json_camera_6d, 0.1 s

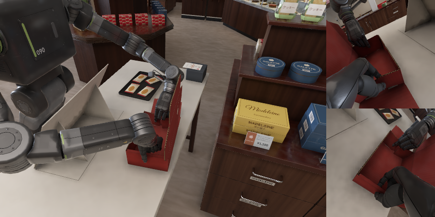R -63 184 754, -4 89 45, 21 -43 88, 0, tips 16 37 124, 20 61 123, 6 44 67, -10 41 60, -21 40 54. L -30 49 940, -25 79 56, 19 -53 83, 0, tips 14 -40 124, 16 -53 126, 6 -45 63, -11 -41 63, -20 -39 54. Base. Camera 1470, 1 -78 -62
{"right": {"position": [-0.063, 0.184, 0.754], "rotation": [-0.976, -0.132, 0.171, 0.212, -0.433, 0.876], "gripper": 0.000, "thumb": [0.016, 0.037, 0.124], "index": [0.020, 0.061, 0.123], "middle": [0.006, 0.044, 0.067], "ring": [-0.010, 0.041, 0.060], "little": [-0.021, 0.040, 0.054]}, "left": {"position": [-0.030, 0.049, 0.940], "rotation": [-0.948, -0.317, 0.015, 0.191, -0.530, 0.826], "gripper": 0.000, "thumb": [0.014, -0.040, 0.124], "index": [0.016, -0.053, 0.126], "middle": [0.006, -0.045, 0.063], "ring": [-0.011, -0.041, 0.063], "little": [-0.020, -0.039, 0.054]}, "base": [0.000, 0.000, 0.000]}

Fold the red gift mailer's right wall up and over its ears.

{"right": {"position": [-0.064, 0.192, 0.762], "rotation": [-0.977, -0.133, 0.166, 0.209, -0.450, 0.869], "gripper": 0.000, "thumb": [0.018, 0.059, 0.114], "index": [0.020, 0.046, 0.117], "middle": [0.006, 0.043, 0.068], "ring": [-0.010, 0.042, 0.060], "little": [-0.021, 0.040, 0.054]}, "left": {"position": [-0.033, 0.053, 0.946], "rotation": [-0.943, -0.332, 0.001, 0.190, -0.538, 0.821], "gripper": 0.000, "thumb": [0.015, -0.052, 0.120], "index": [0.018, -0.039, 0.121], "middle": [0.006, -0.045, 0.063], "ring": [-0.010, -0.041, 0.063], "little": [-0.019, -0.040, 0.054]}, "base": [0.000, 0.000, 0.000]}
